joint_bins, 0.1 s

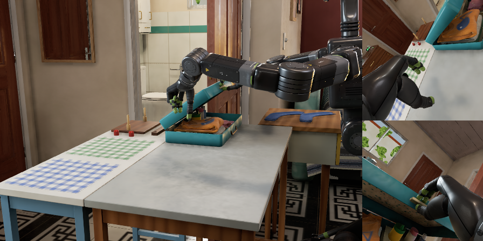R joints 83 30 -101 126 -22 -100 96, 516 -54 219, 85 -1 -53, 53 0 85, 7, tips 16 36 124, 24 58 125, 6 59 124, -10 41 60, -22 41 54. L joints 82 67 -68 81 106 -63 -34, 553 376 182, 8 -8 -99, -72 68 -11, 67, tips 15 -6 124, 23 -88 126, 6 -88 125, -10 -40 66, -21 -39 59. Torso joints 246. Base. Camera 93 1668 460, 33 -92 -22, -94 -34 -2

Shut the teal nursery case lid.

127 128 127 128 126 127 129 32 128 124 128 128 131 128 128 131 128 128 128 128 128 128 128 128 128 128 128 128 128 128 177 128 128 128 128 128 128 128 128 128 128 128 128 128 128 128 128 128 128 128
